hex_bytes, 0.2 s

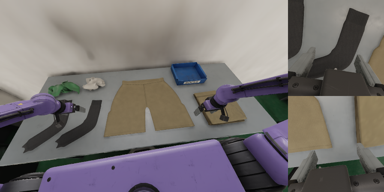R 376 562 240, 0 100 0, 99 0 15, 94. L -434 562 244, -4 97 26, 99 0 15, 94. Base. Head -9 57. Camera 1494, 0 84 54, 100 0 0

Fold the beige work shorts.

80180088E8008008000007DC800889800800800000800800800800800
